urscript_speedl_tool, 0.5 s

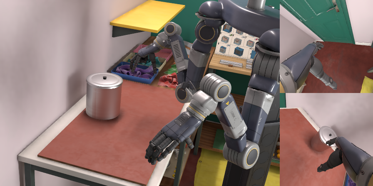R 81 642 1652, 0 100 1, -100 0 0, 95, tips 15 -7 125, 24 102 126, 6 104 125, -10 40 66, -21 39 59. L 147 609 906, 0 100 0, 86 0 50, 96, tips 15 29 113, 21 -123 113, 4 -123 114, -13 -124 111, -29 -119 91. Base. Camera 910, 4 42 91, 100 -9 0

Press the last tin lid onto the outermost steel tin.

speedl(in_tool([0.002, -0.015, 0.000, 0.00, 0.00, 0.00]), a=5) # right
rq_move(0) # right
set_thumb([-0.001, -0.003, -0.001]) # right
set_index([0.000, 0.006, -0.002]) # right
set_middle([0.000, 0.000, 0.000]) # right
set_ring([0.000, 0.000, 0.000]) # right
set_little([0.000, 0.000, 0.000]) # right
speedl(in_tool([0.000, 0.000, 0.000, 0.00, 0.00, 0.00]), a=5) # left
rq_move(0) # left
set_thumb([0.000, 0.000, 0.000]) # left
set_index([0.000, 0.000, 0.000]) # left
set_middle([0.000, 0.000, 0.000]) # left
set_ring([0.000, 0.000, 0.000]) # left
set_little([0.000, 0.000, 0.000]) # left
set_base([0.000, 0.000, 0.000])
